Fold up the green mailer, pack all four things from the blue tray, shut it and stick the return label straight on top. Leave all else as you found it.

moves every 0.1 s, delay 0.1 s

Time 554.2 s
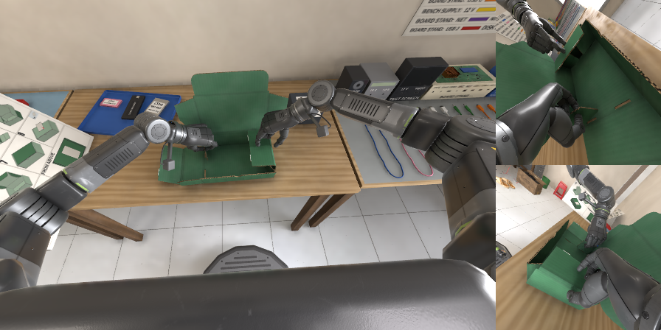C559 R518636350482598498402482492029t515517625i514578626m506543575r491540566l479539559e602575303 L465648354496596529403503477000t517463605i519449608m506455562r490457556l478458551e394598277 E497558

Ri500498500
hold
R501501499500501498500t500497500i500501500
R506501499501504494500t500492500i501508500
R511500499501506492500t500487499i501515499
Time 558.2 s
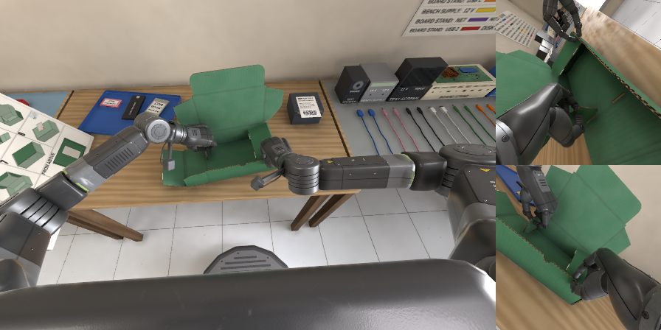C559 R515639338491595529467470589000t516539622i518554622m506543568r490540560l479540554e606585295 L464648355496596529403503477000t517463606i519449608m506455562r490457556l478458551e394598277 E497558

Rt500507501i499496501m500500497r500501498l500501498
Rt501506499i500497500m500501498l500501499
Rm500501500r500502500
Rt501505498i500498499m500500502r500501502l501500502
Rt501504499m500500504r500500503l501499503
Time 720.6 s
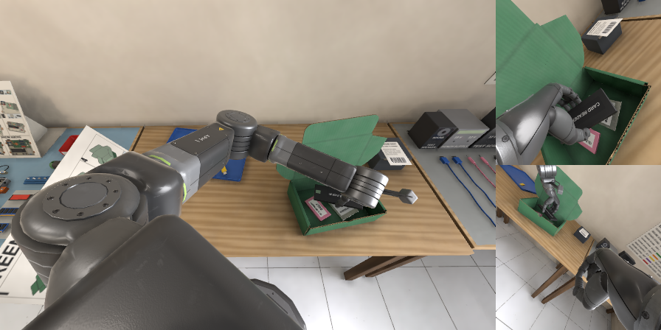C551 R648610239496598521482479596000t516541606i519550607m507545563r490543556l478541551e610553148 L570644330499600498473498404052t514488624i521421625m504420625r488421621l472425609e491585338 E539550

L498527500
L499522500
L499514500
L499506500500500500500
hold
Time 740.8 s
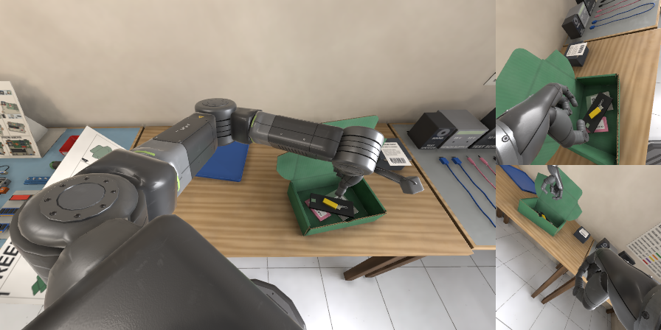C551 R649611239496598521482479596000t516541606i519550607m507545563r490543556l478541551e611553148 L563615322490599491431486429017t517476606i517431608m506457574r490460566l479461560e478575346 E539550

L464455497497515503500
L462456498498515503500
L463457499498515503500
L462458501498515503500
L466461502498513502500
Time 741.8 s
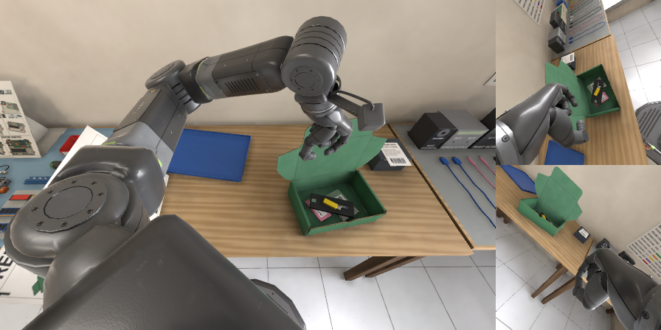C551 R649611239496598521482479596000t516541606i519550607m507545563r490543556l478541551e611553148 L538585321480598491412478457017t517476606i517431608m506457574r490460566l479461560e461561351 E539550

hold
B500499501
B500495506
B501488515
L501499499 B501480526
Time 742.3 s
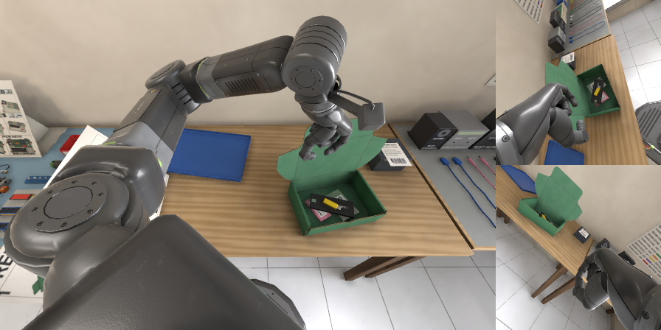C552 R649610238496598521482479596000t516541606i519550607m507545563r490543556l478541551e613553148 L539585321480598491412478457017t517476606i517431608m506457574r490460566l479461560e461561349 E539550

B502472537
B503465546
B504458554
B504452562
B505447569
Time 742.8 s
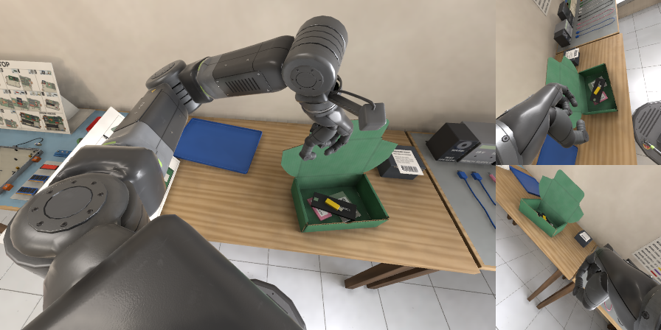C551 R649610239496598521482479596000t516541606i519550607m507545563r490543556l478541551e616553149 L539585321480598491412478457017t517476606i517431608m506457574r490460566l479461560e461561348 E539550

B506444574
B507441577
B507439579
B507439580
B507440580
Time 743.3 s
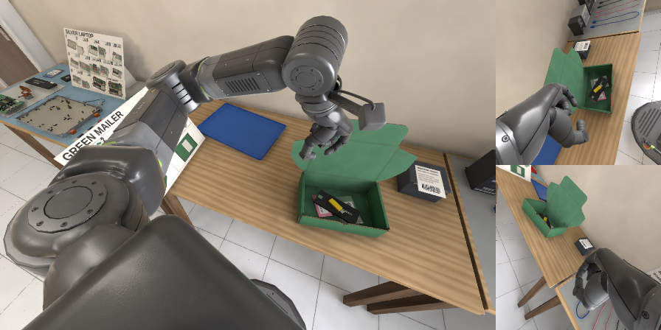C551 R649610239496598521482479596000t516541606i519550607m507545563r490543556l478541551e616553150 L538585321480598491412478457017t517476606i517431608m506457574r490460566l479461560e460561348 E539550

B507440579
B506442575
B506447569
B505451564
B504457556
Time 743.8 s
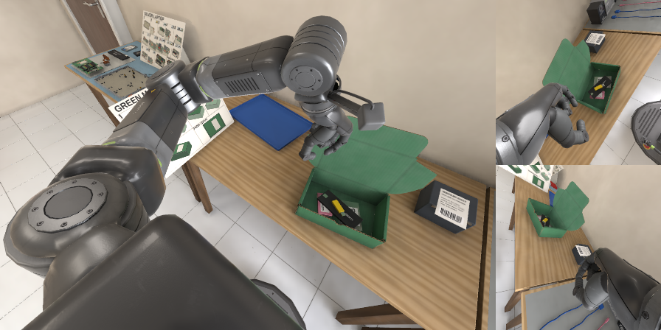C551 R648611239496598521482479596000t516541606i519550607m507545563r490543556l478541551e614553150 L538585321480598491412478457017t517476606i517431608m506457574r490460566l479461560e459562349 E539550

B503463548
B503470540
B502478530
B501486518
B500494508
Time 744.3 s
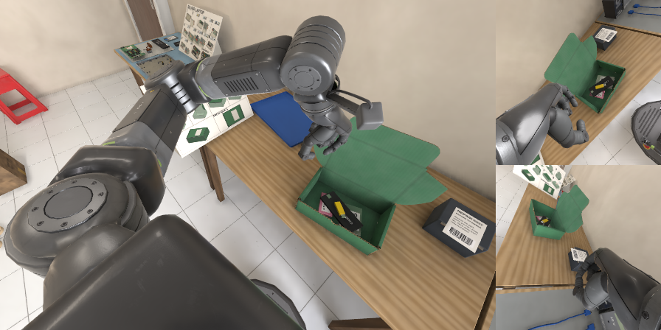C551 R648611239496598521482479596000t516541606i519550607m507545563r490543556l478541551e611553149 L538585321480598491412478457017t517476606i517431608m506457574r490460566l479461560e459562351 E539550

hold
hold
hold
hold
hold
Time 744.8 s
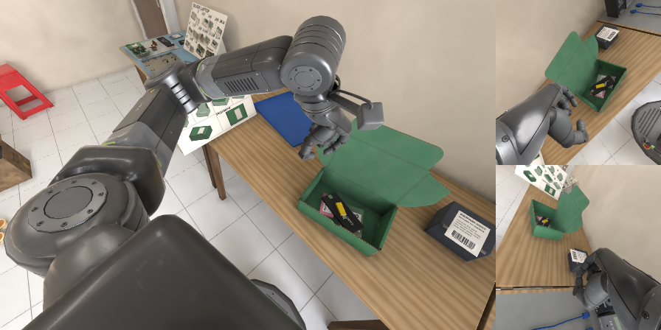C551 R649610239496598521482479596000t516541606i519550607m507545563r490543556l478541551e611553148 L538585321480598491412478457017t517476606i517431608m506457574r490460566l479461560e461561350 E539550

hold
hold
hold
Lt500500501i500499502m500500501
Lt501504508i499493510m500499510r500501504l500500501
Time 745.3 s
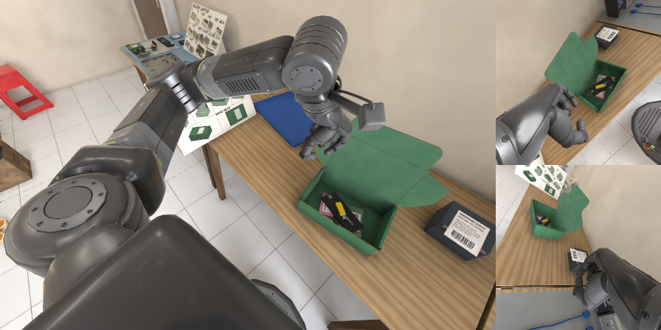C551 R649610239496598521482479596000t516541606i519550607m507545563r490543556l478541551e611553148 L538585321480598491412478457017t517476606i517431608m506457574r490460566l479461560e461561351 E539550

R500499500 Lt501517516i500480516m499492529r500501521l501503511
Lt500528516i502473514m498465546r498478548l499493536
Lt500530508i504474505m498446538r497447551l494462547
Lt498519501i503488500m499452519r497436530l491435529
Lt498508499i503494499r500460507l494447507
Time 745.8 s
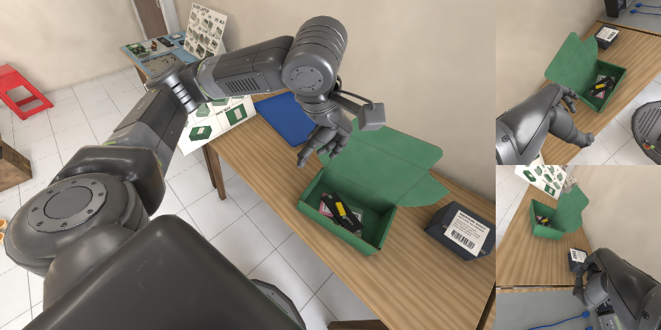C551 R649611239496598521482479596000t516541606i519550607m507545563r490543556l478541551e611553148 L538585321480598491412478457085t518507624i519398625m504415625r487425622l475440607e461561351 E539550

Lt498503499m500486500r501482498l499472493
Lr501492499l500490495
Ll500495497
Rt503514491i503487492
Rt503509499i500497505m500498508r500498503l500500501
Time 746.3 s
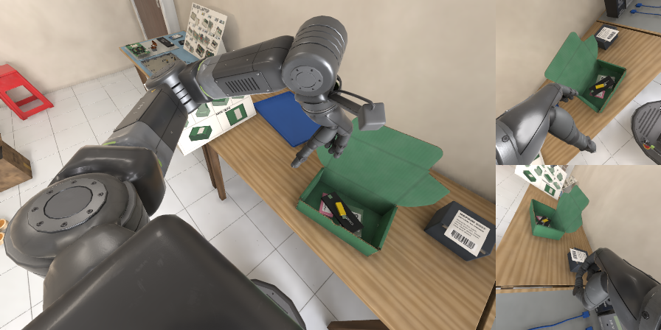C551 R649611239496598521482479596000t516541606i519550607m507545563r490543556l478541551e611553148 L538585321480598491412478457096t515512623i521394624m504394625r488393622l472396602e461561351 E539550

Rt501487516i497520518m499501532r500494521l503494508
Rt499462519i498543519m497531557r498514554l503497536
Rt500450512i501546509m495555551r496554561l498525555 Ll501501501
Rt499462501i504533498m499552527r497569540l490565541
Rt499481496i504516496r499551510l491559517 Ll500499500
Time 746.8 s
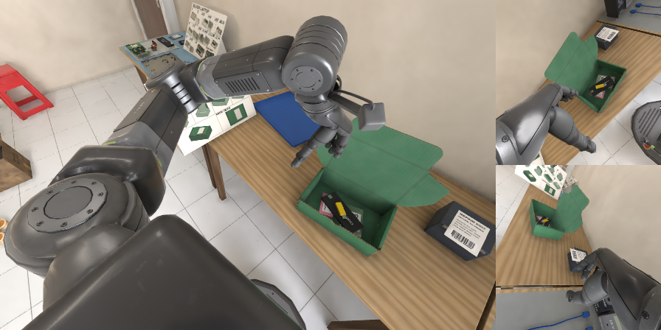C551 R649611239496598521482479596073t516500626i518594627m503582624r487571620l477549601e611553148 L538585321480598491412478457096t515512623i521394624m504394625r488393622l472396602e461561351 E539550

Rt499493498m501515500r501517499l496539495
Rm500510500r501506499l500512495
Rl501506497
Rl500503498 E496500
Rl500502499 E477500
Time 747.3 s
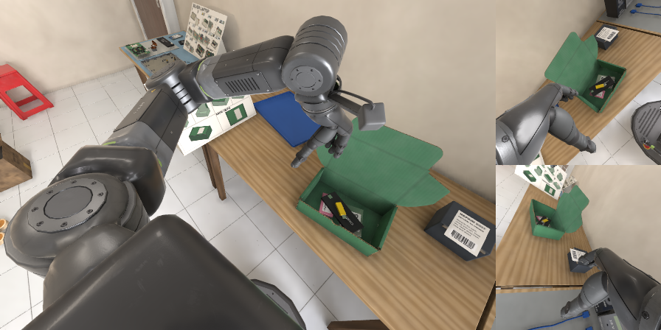C551 R649610239496598521482479596096t515488623i521603625m504606626r488606622l472603603e611553148 L538585321480598491412478457096t515512623i521394624m504394625r488393622l472396603e461561351 E539550

E446501
E412502
R499499500 E384502
E371502
E373502
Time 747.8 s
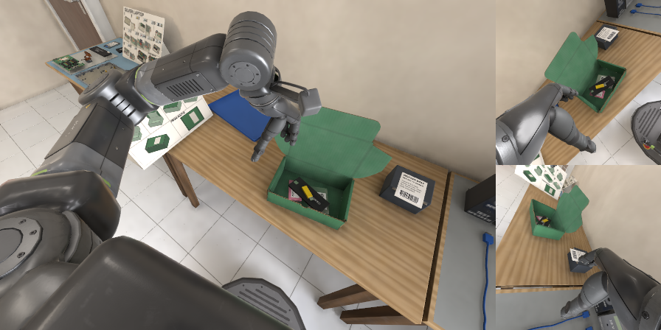C552 R636610292489598518448479583096t515488623i521603625m504606626r488607622l472604602e633553195 L502585329485598484434478428096t515512623i521394624m504394625r488393622l472396603e419561328 E518551

E393502
E427502
hold
hold
hold
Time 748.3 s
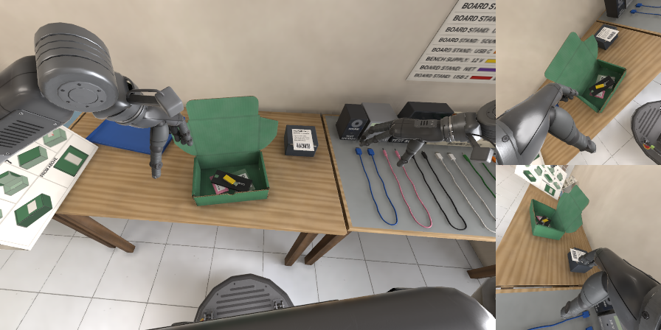C553 R594610346482598511417479551096t515488623i521604625m504606626r488607622l472604602e636553257 L459584319493598479473478406096t515512623i521394624m504394625r488393622l472396603e385561282 E491551

hold
hold
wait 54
R477491504500506496500t500508502i500497501m500497500r500497500l500498501 L485502516502504497500t500492501i500502501m500503500r500503500l500503501
R456483508500512491500t500513502i500492501m500492500r500492500l500494503 L470505533503508493500t500487501i500508501m500508500r500509500l500507504
R442476511501515489500t500515501i500489500m500489500r500489500l500490505 L460508543504510491500t500484501i500511501m500512500r500511499l500510505
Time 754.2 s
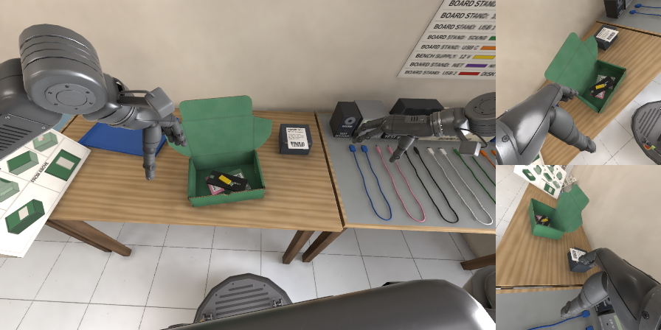C553 R588609348486598511418482555096t515492624i521602625m504604626r488605622l472602604e635553259 L455585323495598481470480407096t515507624i521396625m504396625r488395622l472399604e380563277 E491551

R441476511502515489500t500511500m500489500r500489500l500489504 L459509545504511491500t500487500i500512500m500512500r500510499l500511504
R443478512502515490500t500509499i500496498m500489500r500489500l500488503 L461508546505511491500t500487500i500511500m500512500r500511500l500511503
R446480512502516490500t500511500i500494499m500488500r500489500l500492501 L463507546505511491500t500486500i500511500m500512500r499512500l500511501
R446479511501516490500t500506500i500488500m500488500r500489500l500495500 L464507545505510492500t500485500i500512500m500512500r499512500l500512500
R444478511502516489500t500505500i500488500m500490500r500490500l500496500e466505564 L464508544505510492500t500489500i500511500m500512500r500512500l500511500
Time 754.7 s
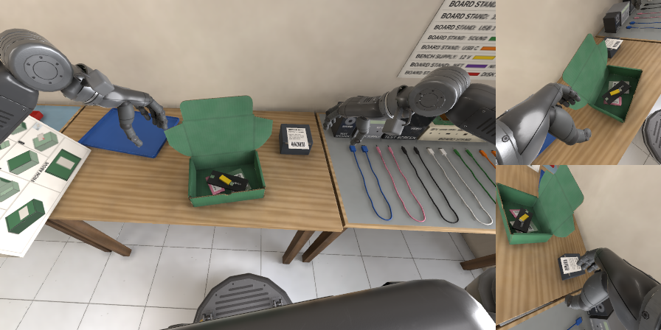C553 R562598353507599514433495574061t515511624i521588625m504586626r488586622l472584609e629558278 L437589346507599487451492413054t515485624i521416626m504415625r487414622l472417609e379569272 E491551

R442478511502516489500t500503500i500495500m500495500r500495500l500496500 L463507543505510492500t500498500i500512500m500512500r500512500l500504500
R441477512502516489500i500496500m500497500r500497500 L463506542506511491500t500499500i500505500m500505500r500510500l500504500
R443478511501516490500t500501500i500499500 L471509539508513493500t500498500i500506500m500505500r500505500l500503500
R443478511501516489500t500507499i500494500m500497499 L480513535511515495500m500503500r500503500
R444479510501515489500t500501500i500499500m500499500e425480549 L494518529515518497500i500503499m500502499
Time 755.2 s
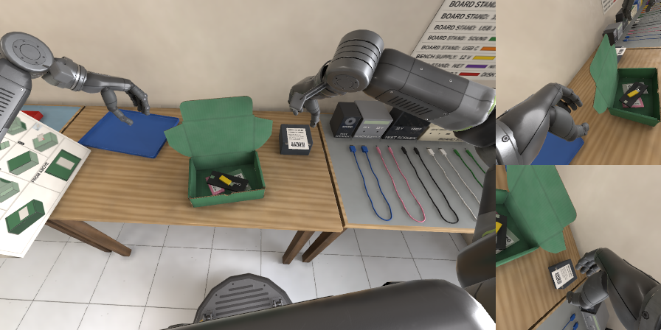C553 R534588360528595511455503589048t515515625i521578625m504578626r488578622l472580609e602556311 L422593367519598493434508425033t515477624i521429626m504428625r487429622l472427609e387571280 E491551

R445479510501515489500 L505522523517520498500t500490498i499507499m500504499
R446479509501515489500m500501500e422469528 L515525517517522498500t500499500i499500500m500501500
R445480509501514490500e421461517 L523524512516522497500i500499501
R446485511502511492500e426458507 L535522505512523494500
R446491513502507495500e429467500 L544521499507523492500t500502500
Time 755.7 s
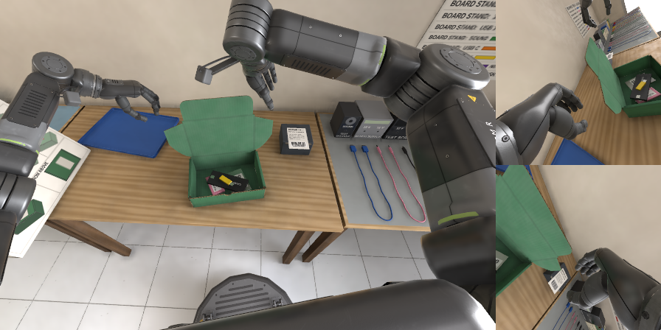C553 R507578365547588502480509598046t515516625i521577625m504577625r488578622l472580609e563539323 L428605377526596511414529458028t515474624i521431626m504431625r487430622l472428609e400576289 E491551

R446498514501503497500e434485496 L544515494504519493500
R447503514 L538510490502512495500t500501500
R453508512 L531506487501507496500
R462513510 L527504487501505496500
R480521506 L518501491
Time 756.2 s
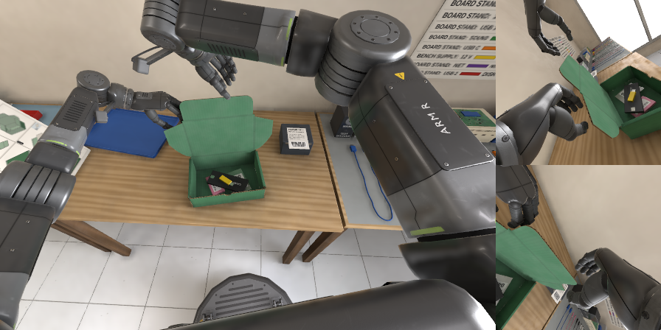C553 R480579372551586500486508599046t515516625i521577625m504577625r488578622l472580609e534537320 L448611373540591508410540482029t515476624i521431626m504431625r487430622l472428609e407582291 E491551

R496529504 L509500495
R506532503 Li500499499
R507531501500500501500 L502499499
R504519499
hold
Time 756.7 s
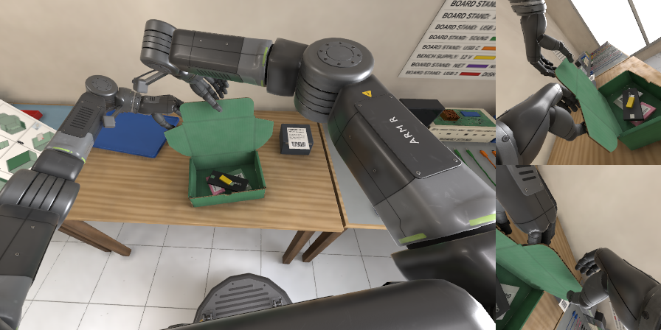C553 R479592374551586500486508599046t515516625i521577625m504577625r488578622l472580609e533545321 L450612372540591508410541483030t515476624i521431625m504431625r487430622l472428609e407583291 E491551

hold
R501499499
hold
hold
Li500501501
R502498498 L503499499
